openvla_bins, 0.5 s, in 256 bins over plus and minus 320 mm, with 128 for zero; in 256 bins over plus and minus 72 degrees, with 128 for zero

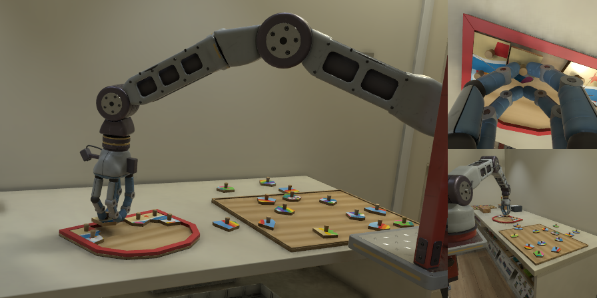R -248 144 1326, -9 98 20, 40 -15 91, 6, tips 19 -9 146, 18 12 146, -18 6 146, -18 -5 146. Camera 478, 9 -98 -20

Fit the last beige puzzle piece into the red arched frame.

127 134 129 128 128 128 0 128 128 128 128 128 128 128 128 128 128 128 128
